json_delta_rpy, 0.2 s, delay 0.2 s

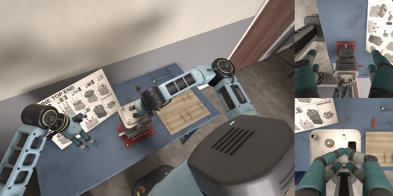R 418 1 275, 35 0 -94, 1 -100 0, 0, tips 19 -4 131, 19 7 130, -19 13 130, -19 -12 131. L 418 258 302, 0 -31 -95, 100 1 0, 112, tips 19 66 131, 19 -66 131, -19 -66 131, -19 66 131. Base. Camera 117 174 923, 45 -30 -84, -48 -88 6

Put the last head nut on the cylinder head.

{"right": {"grip": 0.21, "thumb": {"thumb_x": 0.0, "thumb_y": -3.6, "thumb_z": 0.3}, "index": {"index_x": 0.0, "index_y": 3.2, "index_z": 0.3}, "middle": {"middle_x": 0.0, "middle_y": 3.1, "middle_z": 0.5}, "ring": {"ring_x": 0.0, "ring_y": -3.6, "ring_z": 0.5}}, "left": {"position": {"x": 0.1, "y": -0.3, "z": 0.1}}}
